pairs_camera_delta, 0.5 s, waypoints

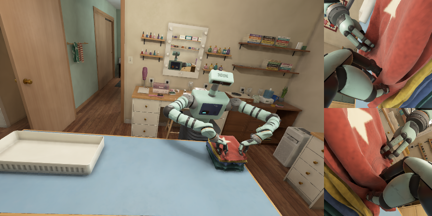R 392 298 960, 7 98 18, 100 -8 3, 2, tips 14 34 104, 19 49 106, 3 48 106. L 540 308 981, -25 96 14, 95 21 23, 0, tips 13 -34 104, 22 -46 105, 2 -47 105. Base. Camera 1514, 11 -91 -41

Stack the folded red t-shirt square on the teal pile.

R: position x=-5 y=+1 z=-1 grip=-1 thumb thumb_x=-1 thumb_y=+8 thumb_z=-3 index index_x=-1 index_y=-8 index_z=-3 middle middle_x=+1 middle_y=-6 middle_z=-3 | L: position x=+4 y=+3 z=+0 grip=-1 thumb thumb_x=+2 thumb_y=-18 thumb_z=-8 index index_x=-5 index_y=+12 index_z=-5 middle middle_x=+1 middle_y=+6 middle_z=-3 | base forward=+0 left=+0 turn_left=+0.0
